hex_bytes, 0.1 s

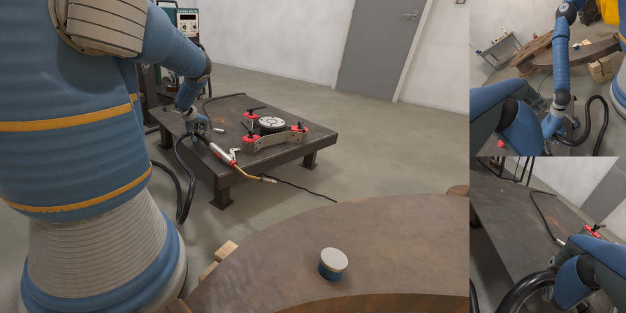R -205 709 1401, 0 100 2, 44 -1 90, 0, tips 27 66 195, 42 82 200, 9 76 197, -18 67 86. L -378 318 1390, 0 100 -1, -92 0 38, 154, tips 26 17 196, 37 -167 198, 7 -168 200, -22 -169 194. Camera 744, 2 50 87, 100 -4 0

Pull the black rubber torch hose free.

800800800800800800FFF800800800800800800800800800800800800800800800800800800000800800800800800800800800800800800800
